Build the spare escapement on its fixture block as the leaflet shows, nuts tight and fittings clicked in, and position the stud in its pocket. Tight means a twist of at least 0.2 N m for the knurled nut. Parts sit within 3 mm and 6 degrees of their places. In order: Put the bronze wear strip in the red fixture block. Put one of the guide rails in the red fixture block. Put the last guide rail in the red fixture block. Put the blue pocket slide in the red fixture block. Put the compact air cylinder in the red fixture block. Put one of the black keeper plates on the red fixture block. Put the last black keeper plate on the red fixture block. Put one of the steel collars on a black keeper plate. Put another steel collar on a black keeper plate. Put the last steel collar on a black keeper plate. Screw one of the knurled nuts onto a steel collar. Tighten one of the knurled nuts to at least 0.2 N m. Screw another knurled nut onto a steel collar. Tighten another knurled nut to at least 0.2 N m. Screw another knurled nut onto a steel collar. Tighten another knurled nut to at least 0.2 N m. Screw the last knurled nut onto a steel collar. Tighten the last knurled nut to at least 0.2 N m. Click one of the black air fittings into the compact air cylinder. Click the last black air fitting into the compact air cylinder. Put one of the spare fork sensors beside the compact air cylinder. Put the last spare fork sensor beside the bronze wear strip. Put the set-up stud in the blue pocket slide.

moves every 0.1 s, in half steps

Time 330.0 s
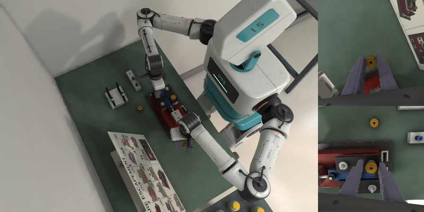C565 R491795404500600498458502591034e477741475 L522788331499600501401500484025e571725277

R500500500500402500500
R500500500500402500500
R500500500500400500500
R498502499500400500500e501496498
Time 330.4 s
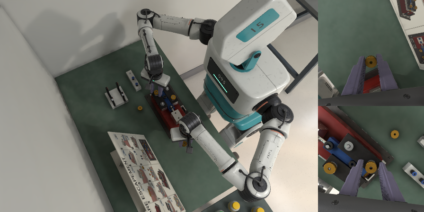C565 R489795405502600498407502537034e477742475 L522788331499600501401500484025e571725277

R498500499500402500500
R500500500500402500500
R502500501499400502500
R500500500499400502500
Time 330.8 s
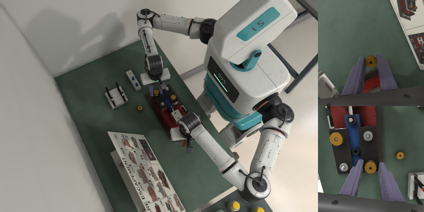C565 R487795404502600499407502463034e478742475 L522788331499600501401500484025e571724277

R500500500500402500500
R500500500500402500500
R500500500500400500500
R500500500500400500500
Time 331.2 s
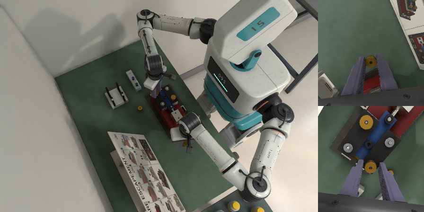C565 R486795402502600501458502409034e477743475 L522788331499600501401500484025e571724277

R500500500500400500500e499494504
R500500500499402502500
R500498500499402502500
R500498500500400500500
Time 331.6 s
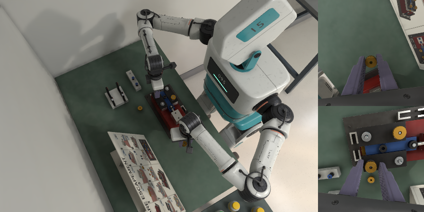C565 R487795400500600502532502405034e477742475 L522788331499600501401499484025e571725277

R500500500500400500500
R500502500500402500500
R502502501500402500500
R500500500500404500500
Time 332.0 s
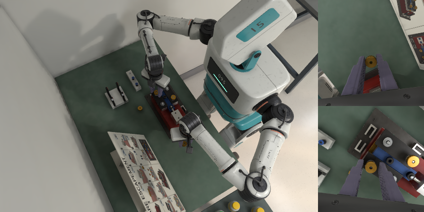C565 R489795400499600502589502453034e477743475 L522788331499600501401500484025e571725277

R500500500500416500500e500494500
R500500500500432500500
R500500500500462500500
R500500500500488500500
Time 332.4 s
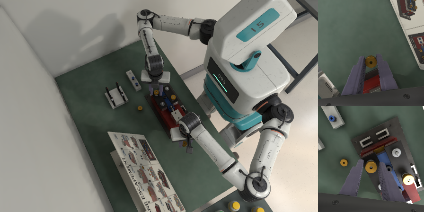C565 R490795400498600501600502493034e477743475 L522788331499600501401500484025e571725277

hold
R500500500500500500466
hold
hold
hold
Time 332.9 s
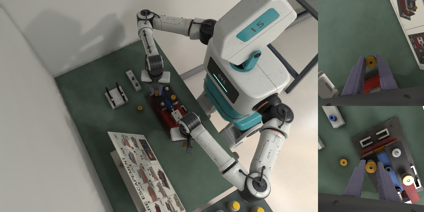C565 R490795400498600501600502493025e477743475 L522788331499600501401500484025e571725277

hold
hold
R500500500500516500500
R500502500500534500500
R500502500500552500500
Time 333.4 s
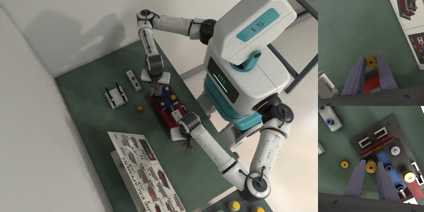C565 R490795400498600501598502481024e477743475 L522788331499600501401500484025e571725277

R500502500500568500500
R500502500500584500500
R500502500500594500500
R500502500500598500500
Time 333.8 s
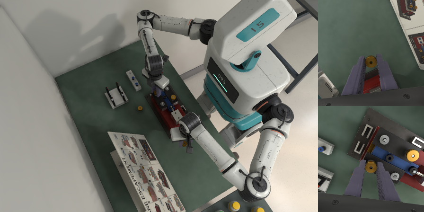C565 R488795400499600502569502428024e477743475 L522788331499600501401500484025e571725277

R500502500500600500500e500494500
R500502500500600500500
R501502498500600500500
R501502498500598500500
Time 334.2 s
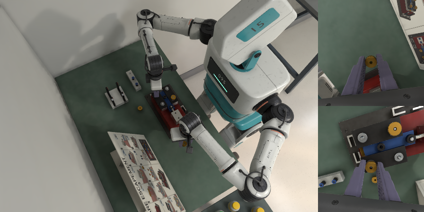C565 R486795401501600502499502400024e477742475 L522788331499600501401500484025e571724277

R501502498500598500500
R501502498500600500500
R501502498500600500500e499494502
R501500498500598500500
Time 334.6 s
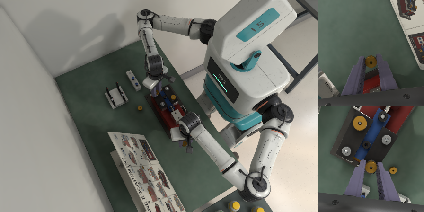C565 R486795403502600501431502428024e477742475 L522788331499600501401500484025e571725277

R501500498500598500500
R501500498500600500500
R501500498500600500500
R499500497500600500500
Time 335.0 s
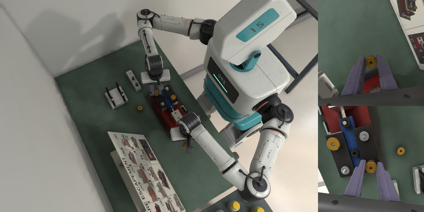C565 R488795405502600499400502495024e477742475 L522788331499600501401500484025e571725277

R499500497500600500500
R499500497499598502500e500492500
R499500497499598502500
R499500497500600500500
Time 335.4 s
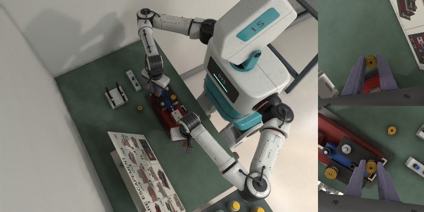C565 R490795405501600498424502565024e477741475 L522788331499600501401500484025e571724277

R499500497500600500500
R499500497499600502500
R499502497499600502500
R499502497500598500500e499494502
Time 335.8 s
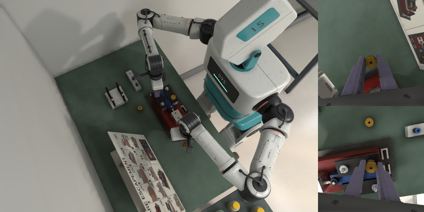C565 R491795404499600498491502600024e477742475 L522788331499600501401500484025e571724277

R498502499500598500500
R498500499500600500500
R498500499500598500500
R500500500500584500500
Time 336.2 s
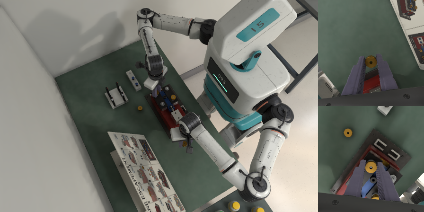C565 R492795402498600499561502579024e477741475 L522788331499600501401500484025e571725277

R500500500500566500500
R500500500500538500500
hold
R500500500500502500500
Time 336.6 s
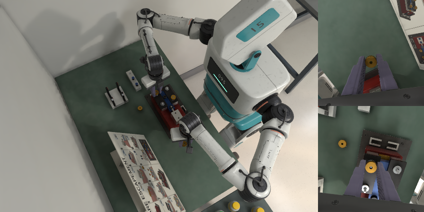C565 R491795401498600500583502556024e477741475 L522788331499600501401500484025e571724277

hold
R500500500500500500515
R500500500500500500510
hold
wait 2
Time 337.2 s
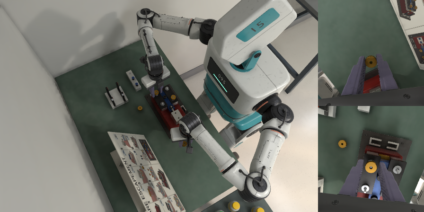C565 R491795401498600500583502556034e477741475 L522788331499600501401500484025e571724277

hold
R500500500500498500500
R500500500500484500500
R499498502500468500500
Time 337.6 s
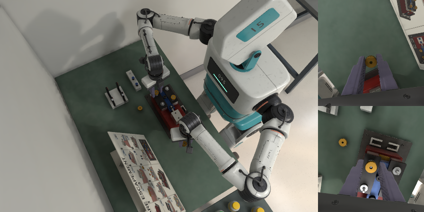C565 R491795401498600500578502563034e477741475 L522788331499600501401500484025e571724277

R499498502500448500500
R500500500500430500500e500494500
R501502498500416500500
R500500500500406500500
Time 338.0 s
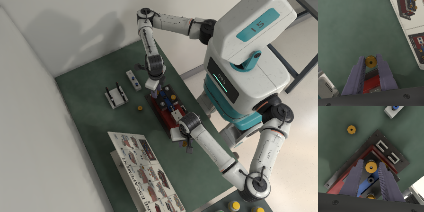C565 R492795403498600498532502595034e477740475 L522788331499600501401500484025e571725277

R500500500500400500500
R500500500500400500500
R500500500500400500500
R500500500500400500500
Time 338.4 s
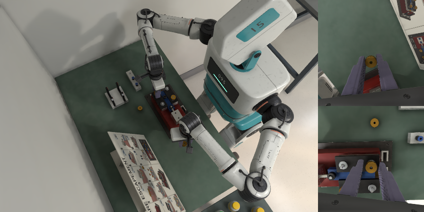C565 R491795404500600498457502590034e477742475 L522788331499600501401500484025e571725277

R500500500500400500500e499496496
R498500499500400500500
R498500499500400500500
R500498500500400500500
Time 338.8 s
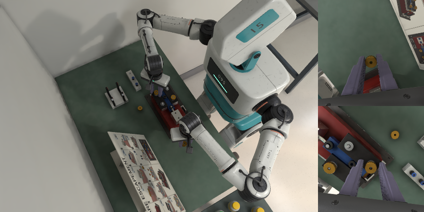C565 R489795405502600498407502535034e477742475 L522788331499600501401499484025e571725277

R502500501500400500500
R500500500499400502500e501496498
R499500502499400502500
R499500502500400500500
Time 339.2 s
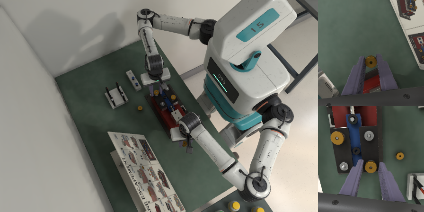C565 R487795404502600500408502461034e477742475 L522788331499600501401500484025e571725277

R500502500500400500500
R501500498500400500500
R500500500500400500500
R500500500500400500500e500496500
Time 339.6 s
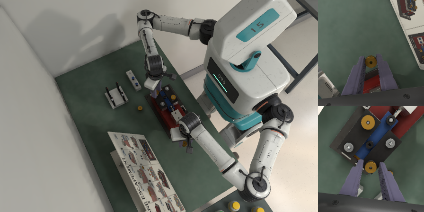C565 R486795402502600501461502408034e477743475 L522788331499600501401500484025e571725277

R500500500500400500500
R500500500500400500500
R500500500500400500500
R500500500500400500500
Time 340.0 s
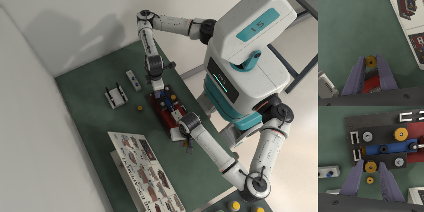C565 R487795400501600503536502407034e477743475 L522788331499600501401500484025e571724277

R500500500500400500500
R500500500498400499500e501496503
R500500500498400499500
R499500502500402500500
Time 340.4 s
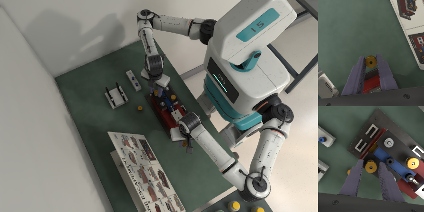C565 R489795400499600502591502458034e477743475 L522788331499600501401500484025e571725277

R499500502500416500500
R500500500500434500500
R500500500500462500500
hold
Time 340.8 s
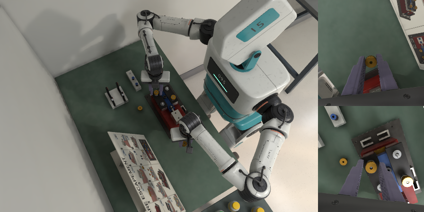C565 R490795400498600501600502498034e477743475 L522788331499600501401500484025e571725277

R500500500500498500500
R500500500500500500466
hold
hold
hold
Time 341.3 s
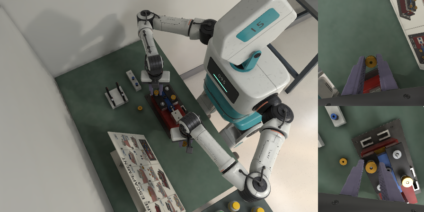C565 R490795400498600501600502498025e477743475 L522788331499600501401500484025e571725277

hold
hold
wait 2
R498500499500516500500
R498502499500534500500
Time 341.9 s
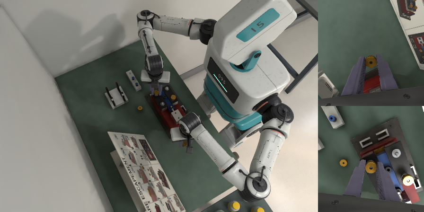C565 R490795400499600501599502490024e477743475 L522788331499600501401499484025e571725277

R498502499500552500500
R498502499500570500500e500494500
R499502497500586500500
R499502497500596500500
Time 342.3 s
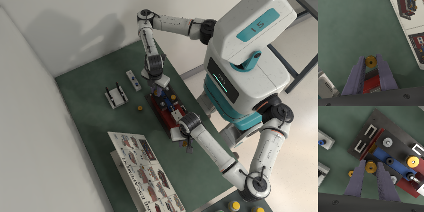C565 R489795400500600502579502438024e477743475 L522788331499600501401499484025e571725277

R498502499500600500500
R498502499500602500500
R498502499500602500500
R498500499500602500500e500494500
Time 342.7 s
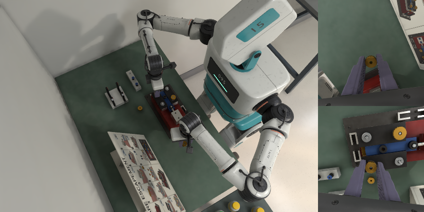C565 R487795401501600502514502401024e477743475 L522788331499600501401499484025e571725277

R498500499500602500500
R498500499502602501500
R500500500502600501500
R500500500500600500500
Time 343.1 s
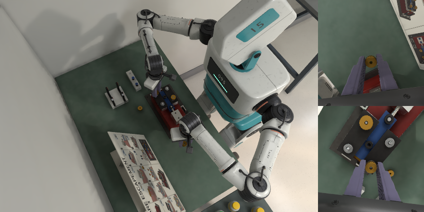C565 R486795403502600501441502419024e477743475 L522788331499600501401500484025e571725277

R500500500500602500500
R500500500500602500500e500494500
R500500500500600500500
R500500500500600500500
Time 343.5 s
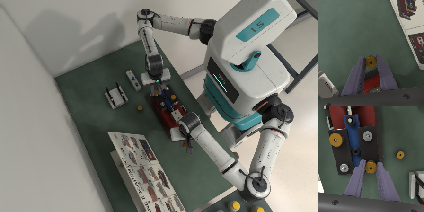C565 R487795404502600499401502484024e477742475 L522788331499600501401500484025e571725277

R500500500500600500500
R500500500500600500500
R500500500500600500500e500494500
R500500500500600500500
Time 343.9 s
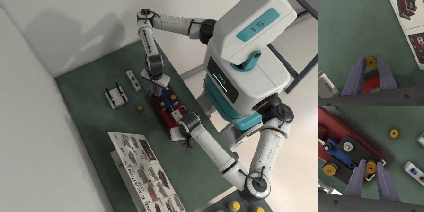C565 R489795405501600498418502557024e477742475 L522788331499600501401500484025e571724277

R500500500500600500500
R500500500500600500500
R500500500500600500500
R500500500500600500500e499494502
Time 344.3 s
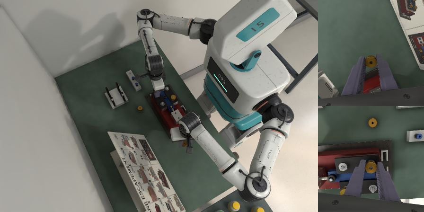C565 R491795404499600498480502598024e477742475 L522788331499600501401500484025e571724277

R500500500500600500500
R500500500500600500500
R500500500500600500500
R501500498500598500500
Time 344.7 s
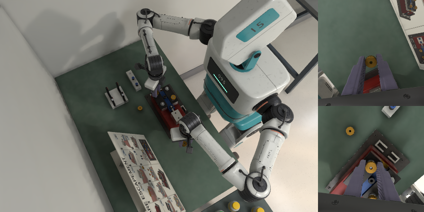C565 R492795402498600499553502584024e477741475 L522788331499600501401500484025e571725277

R501500498500586500500
R501498498500568500500
R500498500500538500500
hold
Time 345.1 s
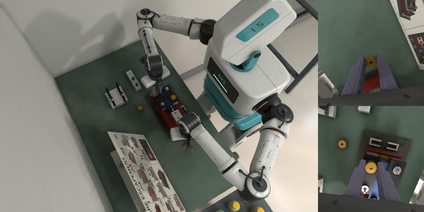C565 R491795401498600500583502556024e477741475 L522788331499600501401500484025e571725277

R501498498500502500500
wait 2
R501498498500500500515
R501498498500500500509
hold
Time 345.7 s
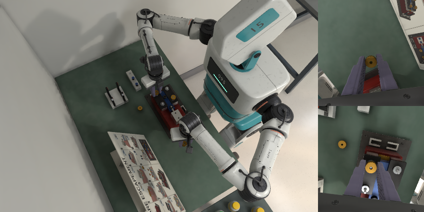C565 R491795401498600500583502555024e477741475 L522788331499600501401500484025e571725277

hold
hold
hold
R499502502500496500500
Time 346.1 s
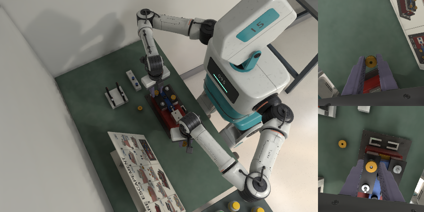C565 R491795401498600500583502556033e477741475 L522788331499600501401500484025e571725277

R499500502500484500500e501494504
R499500502500468500500
R500500500500448500500
R500500500500432500500
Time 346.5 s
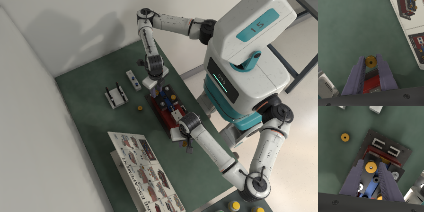C565 R492795402498600499562502578033e477741475 L522788331499600501401500484025e571725277

R500500500500416500500
R499500502500404500500
R500500500500400500500
R500500500500400500500e500496500
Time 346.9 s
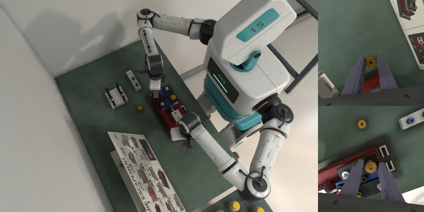C565 R491795404499600498494502600033e477742475 L522788331499600501401500484025e571725277

R500500500500400500500
R500500500500400500500
R500500500500400500500
R500500500500400500500
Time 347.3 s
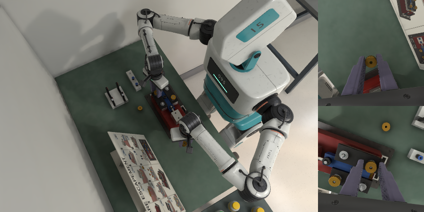C565 R490795405501600498427502568033e477742475 L522788331499600501401500484025e571725277

R500500500500400500500e501496498
R498500499500400500500
R498500499500400500500
R500500500500400500500
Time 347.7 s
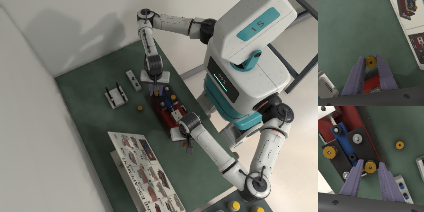C565 R487795405502600499400502498033e478742475 L522788331499600501401500484025e571724277

R502500501499400502500
R502500501499400502500
R500500500500400500500
R501500498500400500500
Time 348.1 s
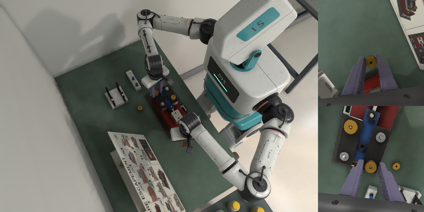C565 R486795403503600500430502429033e478743475 L522788331499600501401500484025e571724277

R501500498500400500500e499496497
R500500500500400500500
R500500500500400500500
R500500500500400500500
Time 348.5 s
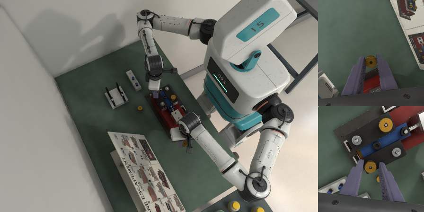C565 R487795401502600502499502400033e477743475 L522788331499600501401500484025e571724277

R500502500500400500500
R500500500500400500500
R499500502499400502500e501494504
R499500502498400499500
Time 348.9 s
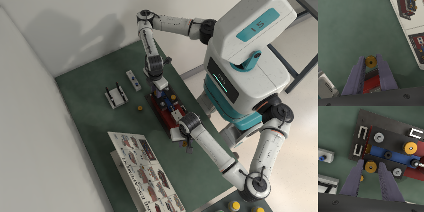C565 R488795400499600502569502427033e477743475 L522788331499600501401500484025e571724277

R500498500500400500500
R501498498500404500500
R500500500500416500500
R499502502500432500500
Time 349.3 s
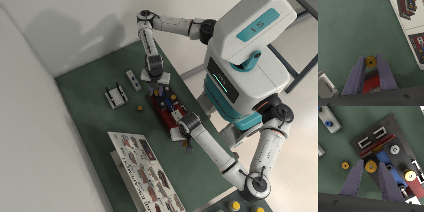C565 R490795400498600501599502487033e477743475 L522788331499600501401500484025e571724277

R500502500500462500500
R500500500500488500500
hold
R500500500500500500466
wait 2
